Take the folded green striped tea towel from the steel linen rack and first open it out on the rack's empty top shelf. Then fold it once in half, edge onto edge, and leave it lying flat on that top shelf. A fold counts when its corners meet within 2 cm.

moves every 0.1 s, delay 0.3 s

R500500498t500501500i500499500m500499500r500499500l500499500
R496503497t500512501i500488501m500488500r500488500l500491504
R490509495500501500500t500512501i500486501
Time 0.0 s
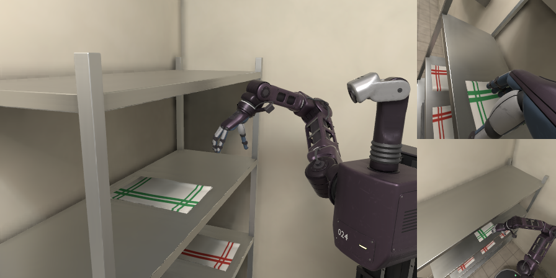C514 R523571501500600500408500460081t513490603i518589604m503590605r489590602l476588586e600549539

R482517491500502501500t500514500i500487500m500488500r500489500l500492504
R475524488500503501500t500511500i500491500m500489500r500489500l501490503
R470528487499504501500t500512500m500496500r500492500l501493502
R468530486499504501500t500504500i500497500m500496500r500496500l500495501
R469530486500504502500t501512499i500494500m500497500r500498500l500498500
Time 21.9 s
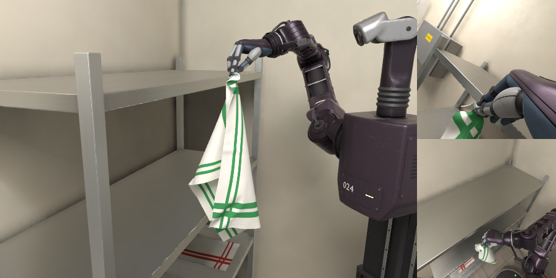C514 R520510454452583470418446482000t513537605i518545606m503540606r490538602l477540592e590501531

R500478498e499480501
R499479498e500480501
R499482498e500481501
R500486498e499483503
R500491498e499489503
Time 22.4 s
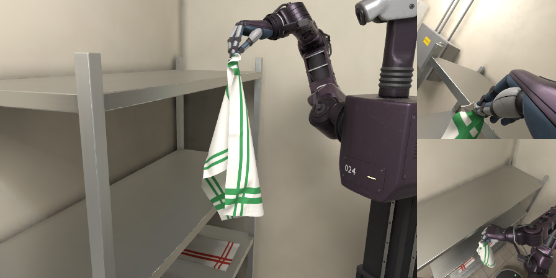C514 R520499454452583470418446482000t513537605i518545606m503540606r490538602l477540592e590491531

hold
hold
hold
hold
hold
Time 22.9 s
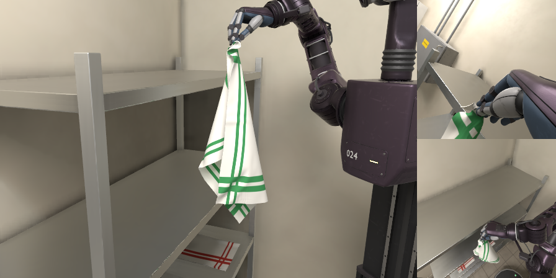C514 R520493454452583470418446482000t513537605i518545606m503540606r490538602l477540592e590483531

R493504501500504500500
R485509504500507499500e491497498
R478514506500510498500e483497498
R472517507500512497500e481495495
R470517508500513497500e477496494
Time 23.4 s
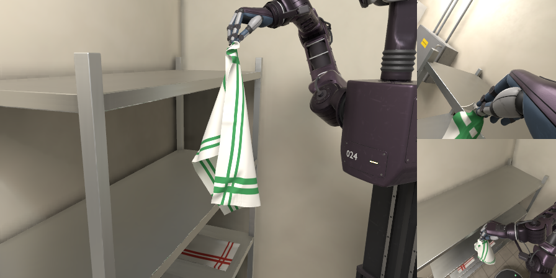C514 R519493455452583471417446484000t513537605i518546606m503540606r490538602l477540592e590482530

R470515509500513498500e477497494
R470513510501511499500e480496494
R470510511502508499500
R470508511503506500500
R469507512504506500500
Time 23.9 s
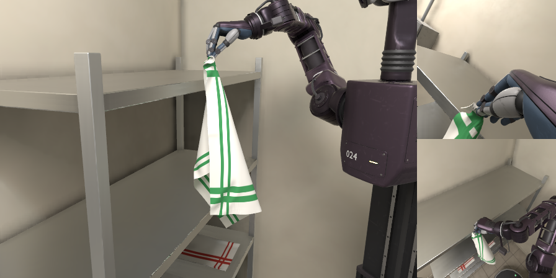C514 R505502460451585481413450502000t513537605i518546607m503540606r490538602l477540592e579480528

R469506512504505500500
R469505512503504500500
R469503513503504501500
R468502514504504501500
R469502514504504500500
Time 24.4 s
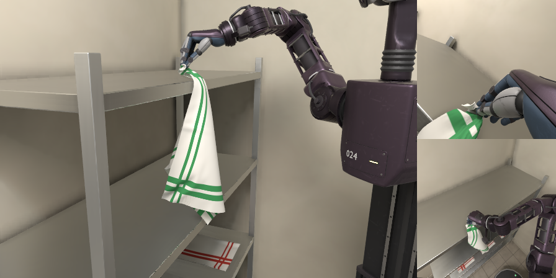C514 R488506467450586492413451510000t514537605i518546607m503540606r490538602l477540592e570479524

R470501514503503500500
R469500514503503501500
R470501514504503501500
R475501512503503501500
R481500508502502501500
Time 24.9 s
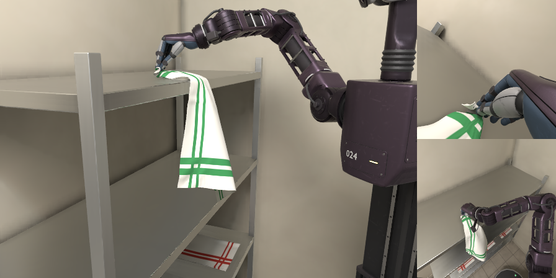C514 R471508476450587501414451513000t514537605i518546607m503540606r490538602l477540592e561479520

R490499504
R498499500501501500500
hold
hold
hold
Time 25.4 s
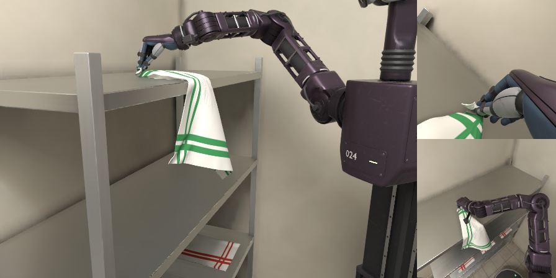C514 R459508482450586506415450514000t514537605i518546607m503540606r490538602l477540592e555480517

hold
R493500504500500501500
R484500508500501501500
R476501512501501502500
R472501514501501502500
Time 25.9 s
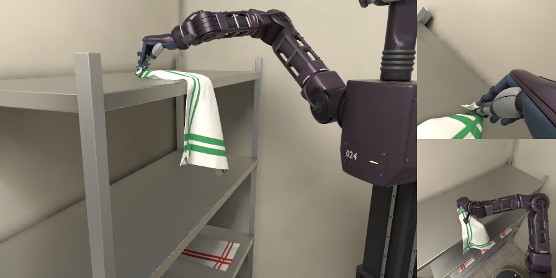C514 R459508482450586507415450514000t514537605i518546607m503540606r490538602l477540592e555479517

R471501515501502502500
R471500515501502503500
R473500516501502504500
R475500519501503504500
R477500522501504504500
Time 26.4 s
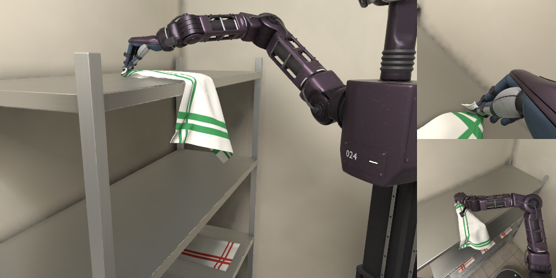C514 R446509489448585509416448516000t514537605i518546607m503540606r490538602l477540592e548482514

R479500524501504505500
R480501525502504506500
R481501525502504506500
R482501525502504506500
R482500525501504506500
